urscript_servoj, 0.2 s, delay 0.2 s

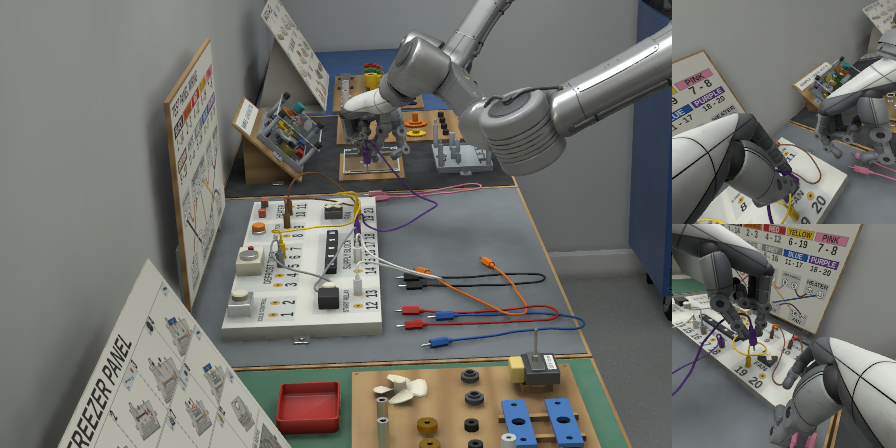R joints 63 73 -92 110 53 -18 65, 634 -260 99, -10 36 -93, 96 27 0, 12, tips 16 31 122, 18 71 124, 7 47 80, -11 44 71. L joints 63 18 -68 92 29 -60 68, 669 -166 148, 5 -24 -97, -90 42 -15, 0, tips 17 -39 134, 17 -60 136, 7 -49 68, -11 -47 60. Torso joints 805. Base. Camera 665 1831 734, 3 -94 -34, -100 -2 -5
servoj([1.1007, 1.2812, -1.6033, 1.9193, 0.9233, -0.3191, 1.1375]) # right
rq_move(225) # right
set_thumb([0.016, 0.031, 0.122]) # right
set_index([0.018, 0.071, 0.124]) # right
set_middle([0.007, 0.047, 0.080]) # right
set_ring([-0.011, 0.044, 0.071]) # right
servoj([1.0978, 0.3058, -1.1945, 1.5980, 0.5004, -1.0546, 1.1954]) # left
rq_move(255) # left
set_thumb([0.017, -0.039, 0.134]) # left
set_index([0.017, -0.060, 0.136]) # left
set_middle([0.007, -0.049, 0.068]) # left
set_ring([-0.011, -0.047, 0.060]) # left
set_torso([0.805])
set_base([0.000, 0.000, 0.0000])

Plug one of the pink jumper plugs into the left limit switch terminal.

servoj([1.3684, 1.2125, -1.8252, 1.7999, 1.7450, -0.2794, 0.1873]) # right
rq_move(224) # right
set_thumb([0.017, 0.030, 0.122]) # right
set_index([0.018, 0.071, 0.123]) # right
set_middle([0.006, 0.047, 0.080]) # right
set_ring([-0.011, 0.043, 0.070]) # right
servoj([1.1614, 0.2093, -1.2381, 1.4575, 0.5229, -1.1613, 1.2229]) # left
set_thumb([0.021, -0.077, 0.115]) # left
set_index([0.025, -0.021, 0.114]) # left
set_middle([0.007, -0.049, 0.067]) # left
set_ring([-0.012, -0.047, 0.060]) # left
set_torso([0.803])
set_base([0.000, 0.000, 0.0001])
